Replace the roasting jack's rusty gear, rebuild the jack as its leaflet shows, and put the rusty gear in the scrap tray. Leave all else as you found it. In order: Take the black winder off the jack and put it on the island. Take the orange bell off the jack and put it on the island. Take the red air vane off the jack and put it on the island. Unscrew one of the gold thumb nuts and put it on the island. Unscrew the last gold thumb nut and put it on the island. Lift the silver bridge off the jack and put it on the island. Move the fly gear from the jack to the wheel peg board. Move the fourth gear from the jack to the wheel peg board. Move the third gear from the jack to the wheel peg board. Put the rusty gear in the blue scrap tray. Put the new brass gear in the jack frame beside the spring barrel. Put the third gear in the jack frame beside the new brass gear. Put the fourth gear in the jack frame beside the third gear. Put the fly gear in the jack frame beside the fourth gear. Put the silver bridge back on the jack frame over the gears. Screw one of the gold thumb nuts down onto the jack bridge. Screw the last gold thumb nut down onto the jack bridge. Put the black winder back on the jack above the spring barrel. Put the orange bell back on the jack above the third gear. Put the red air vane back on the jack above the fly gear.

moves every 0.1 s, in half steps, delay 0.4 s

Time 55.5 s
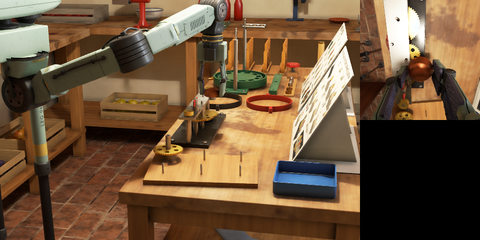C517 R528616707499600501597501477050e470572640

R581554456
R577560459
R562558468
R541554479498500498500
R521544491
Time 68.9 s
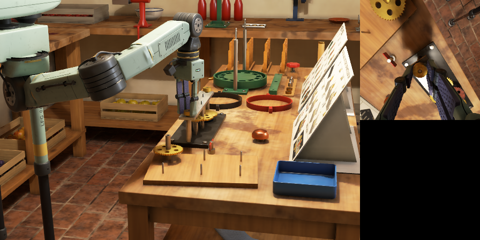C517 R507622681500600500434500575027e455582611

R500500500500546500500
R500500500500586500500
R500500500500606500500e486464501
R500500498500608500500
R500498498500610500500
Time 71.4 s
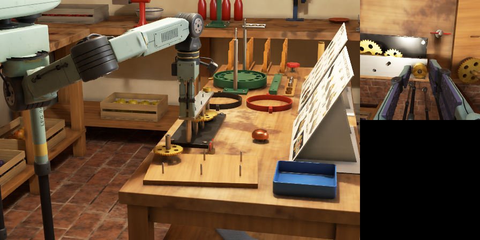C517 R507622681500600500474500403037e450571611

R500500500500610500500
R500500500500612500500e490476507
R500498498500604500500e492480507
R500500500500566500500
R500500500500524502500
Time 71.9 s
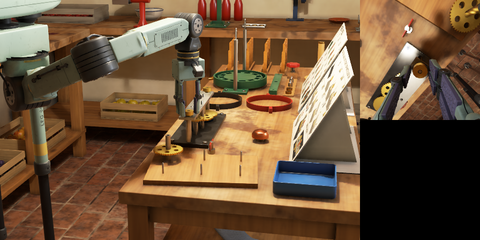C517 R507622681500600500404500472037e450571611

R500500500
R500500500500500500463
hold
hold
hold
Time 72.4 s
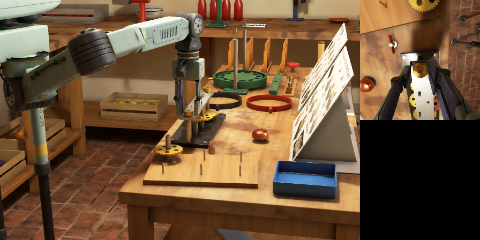C517 R508622681500600500405500532038e449567612

hold
hold
hold
hold
R500500500500492500500
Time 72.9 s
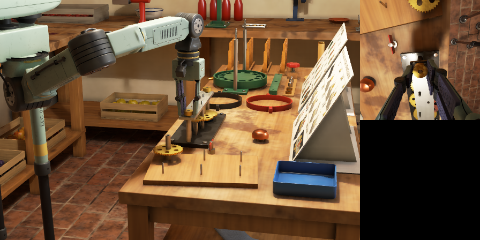C517 R508622681500600500405500532028e449567612

R500500500500454500500e510522495
R500500500500414500500
R500500500500392500500
R500500500500390500500
R500500500500388500500
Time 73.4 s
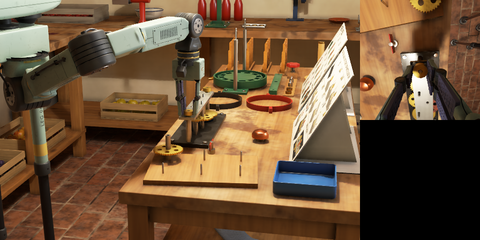C517 R508622681500600500404500526028e449567612

R500500498500388500500e514540495
R500500498500390500500
R500500498500392500500e500504498
R500500498500390500500
R500500498500390500500e498498498
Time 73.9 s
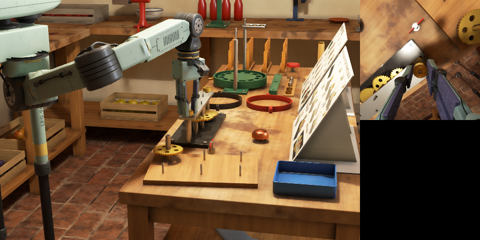C517 R508622681500600500425500433028e453576611

R500500498500388500500e496494498
R500500498500390500500
R502500498500392500500e498500498
R502500498500388500500e500500500
R502500498500388500500e500504498
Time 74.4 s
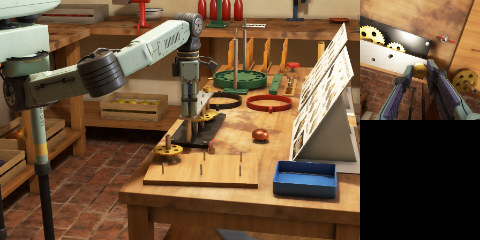C517 R507622681500600500519500402028e454580611

R502500498500390500500e496494498
R502502498500388500500
R502502498500388500500e496492500
R502502500500390500500
R502502500500392500500e502504500
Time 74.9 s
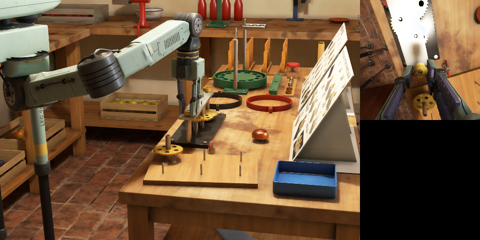C517 R507622681500600500593500464028e454580611

R502502500500388500500e498494500
R502502500500390500500
R502502500500392500500e500500500
R502502500500390500500e498494500
R502502500500390500500
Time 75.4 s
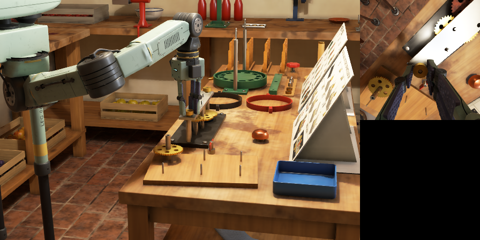C517 R507622681500600500578500562028e454580611

R500502500500390500500e500500500
R500502500500390500500e498494500
R500502500500398500500
R500502500500434500500
R500502500500476500500
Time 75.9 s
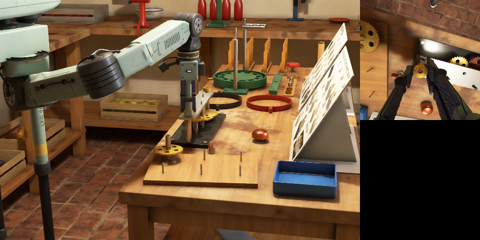C517 R507622681500600500487500599028e454581611

R500502500500496500500
hold
R500502500500500500515
R500502500500500500509
hold
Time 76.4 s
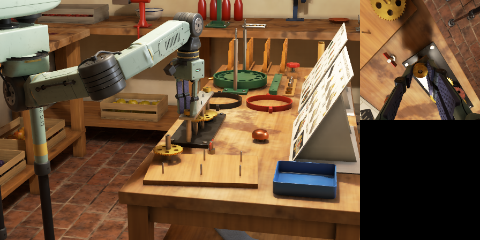C517 R508622681500600500434500575028e455582611

hold
R500500500500508500500
R500500500500546500500
R500500500500588500500
R500500500500606500500
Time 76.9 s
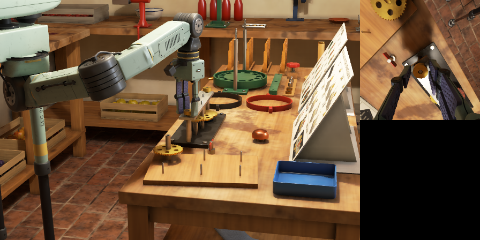C517 R508622681500600500434500575037e455582611

R500500500500610500500
R500500500500612500500
R500498500500610500500e484460505
R500498500500610500500e490476503
R500498500500612500500e496494500
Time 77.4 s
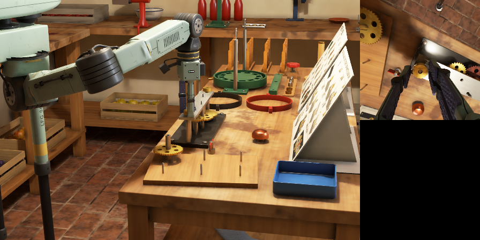C517 R508622681500600500492500600037e453578611

R500502500502610500500e500506498
R500500500500608500500e500504498
R500500500500610500500e498494500
R500500500500610500500e500500500
R500500500500610500500
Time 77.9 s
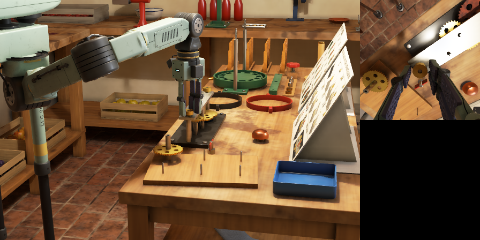C517 R508622681500600500581500559037e451571612

R500500500500610500500e500502500
R500500500500612500500e500500500
R500502500500612500500e504510498
R500500500500612500500e500500500
R500500502500610500500e500500500
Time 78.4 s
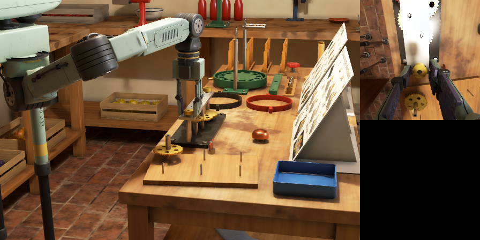C517 R508622681500600500592500462037e450570612

R500500500500610500500e500498500
R500500500500612500500e502506498
R500500500500612500500e500502500
R500500500500612500500e498494502
R500500500500608500500e500500500
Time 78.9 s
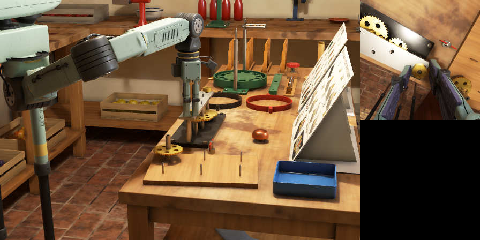C517 R508622681500600500515500401037e450571612

R500500500500610500500e500500500
R500500500500612500500e504506500
R500500500500610500500
R498500500500612500500e490476505
R500500500500606500500e492480505
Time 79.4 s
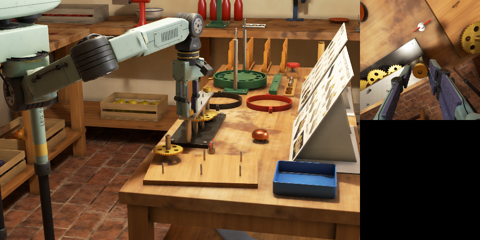C517 R508622681500600500423500437037e450571611

R500498500500564500500
R500500500500524500500
hold
R500500500500500500464
hold
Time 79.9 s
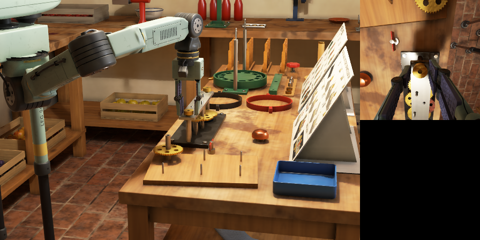C517 R508622681500600500404500528037e449568612

hold
hold
hold
hold
R500500500500492502500
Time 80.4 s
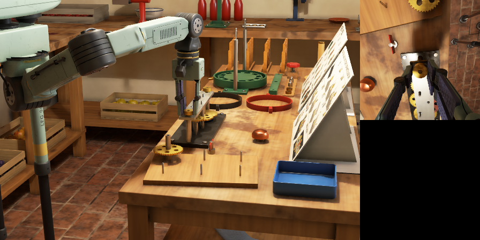C517 R508622681500600500405500532029e449567612

R500500500500454502500
R500500500500412500500e513538491
R500500500500392500500
R500500500500392500500
R500500500500392500500
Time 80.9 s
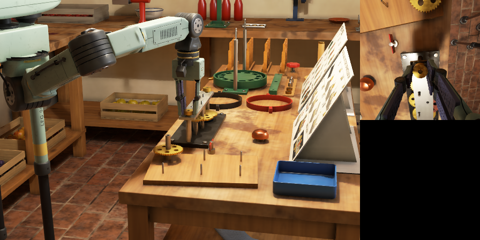C517 R508622681500600500404500526028e449567612

R500500498500388500500
R500500498500388500500
R500500498500390500500e502508498
R500500498500390500500
R500502498500390500500e498500498
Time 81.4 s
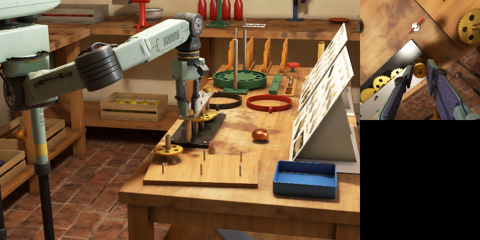C517 R508622681500600500425500434028e453576611

R500502498500388500500e498496500
R500502498500390500500
R502502498500390500500e498496500
R502502498500388500500
R502502498500388500500e496494498
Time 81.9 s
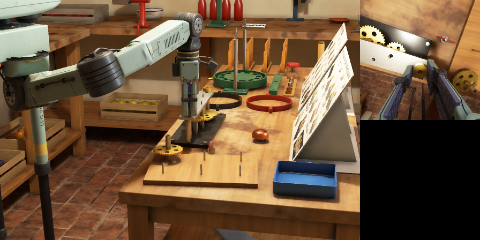C517 R507622681500600500518500402028e454580611

R502502498500388500500e498494500
R502502498500392500500
R502502498500392500500e498496500
R502502500500390500500
R502502500500388500500e502506500
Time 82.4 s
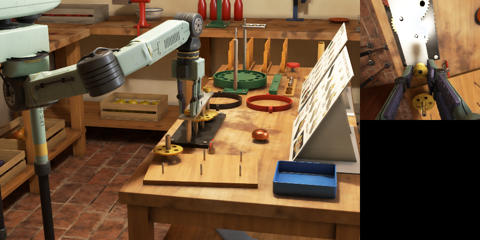C517 R507622681500600500594500465028e454580611

R502502500500390500500e498496500
R502502500500388500500
R502502500500390500500e500502498
R502502500500390500500e496492498
R502502500500390500500
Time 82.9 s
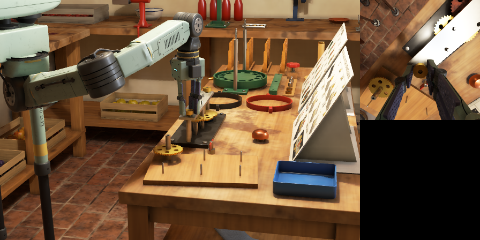C517 R507622681500600500578500562028e454580611

R502502500500388500500e498496500
R500502500500388500500
R500502500500396500500e504512500
R500502500500434500500
R500502500500476500500
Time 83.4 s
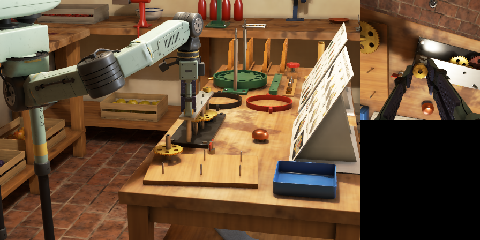C517 R507622681500600500489500599028e454580611

hold
hold
R500502500500500500514
R500502500500500500510
hold
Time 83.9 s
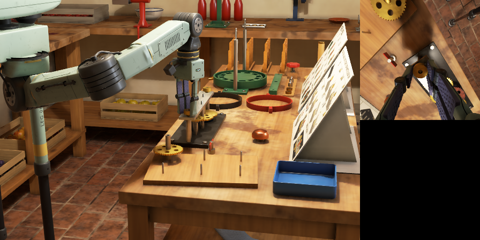C517 R508622681500600500434500575028e455582611

hold
R500500500500508500500
R500500500500546500500
R500500500500588500500
R500500500500608500500
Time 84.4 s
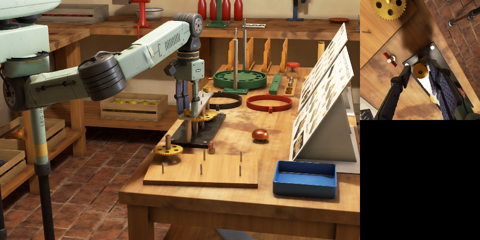C517 R508622681500600500434500575038e455582611

R500500500500610500500
R500500500500610500500
R500500500502612500500e484460505
R500500500502610500500e490478501
R500498500500610500500e498494500
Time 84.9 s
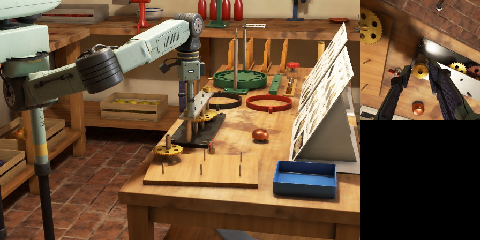C517 R508622681500600500491500600038e453578611

R500500500500610500500e498494502
R500500500500612500500e500500500
R498500500500612500500e500502500
R500500500500610500500e502508498
R500500500500610500500
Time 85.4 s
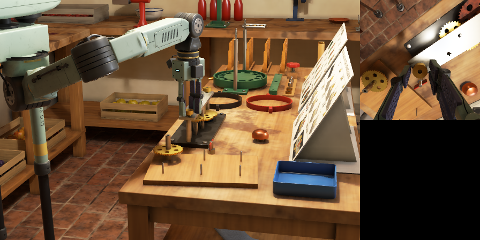C517 R508622681500600500580500559038e451571611

R500500500500612500500e500502498
R500500500500612500500e500500500
R500502500500608500500e504510498
R500500500500612500500
R500500502500610500500e500498500
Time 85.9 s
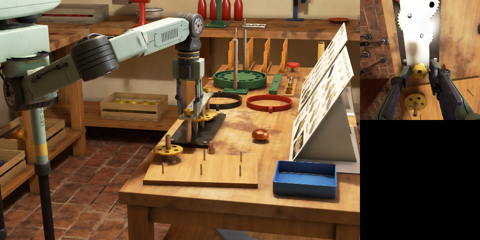C517 R508622681500600500592500461038e450570612

R500498500500612500500e500500500
R500500500500612500500e502508498
R500500500500612500500e500502500
R500500500500610500500e498494502
R500500500500612500500e500500500
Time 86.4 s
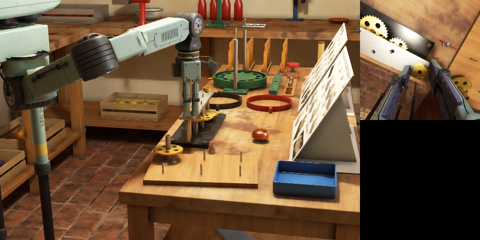C517 R507622681500600500515500401038e450570612

R500500500500610500500e500500500
R500502500500610500500e504506500
R500500500500612500500
R500500500500610500500e490474507
R500500500500602500500
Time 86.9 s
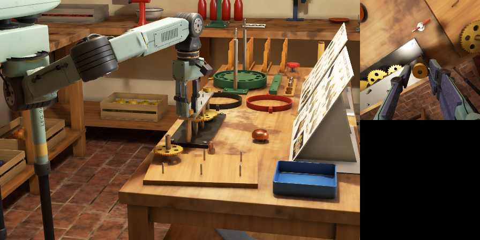C517 R507622681500600500423500436038e450571611

R500500500500566500500
R500500498500524500500
hold
R500500500500500500463
hold
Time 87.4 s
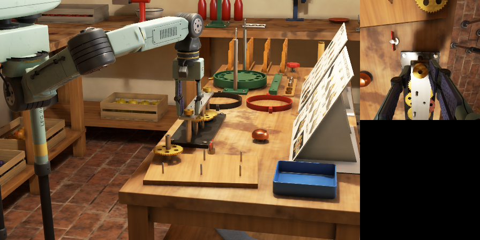C517 R508622681500600500404500528038e449567612

hold
hold
hold
hold
R502500500500492500500
